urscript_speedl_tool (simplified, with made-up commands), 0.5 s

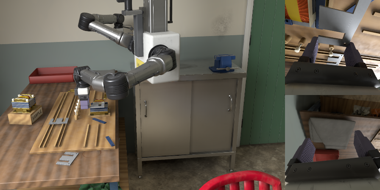R -190 421 2353, 0 100 0, 35 0 -94, 94. L -325 607 1524, -1 100 0, 9 0 -100, 63. Base. Camera 703, -1 35 94, 100 2 0

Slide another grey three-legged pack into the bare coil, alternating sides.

right: speedl(in_tool([0.000, 0.000, 0.000, 0.00, 0.00, 0.00]), a=5)
right: rq_move(0)
left: speedl(in_tool([0.015, -0.009, 0.037, 0.00, 0.00, 0.00]), a=5)
left: rq_move(110)
set_base([0.000, 0.000, 0.000])
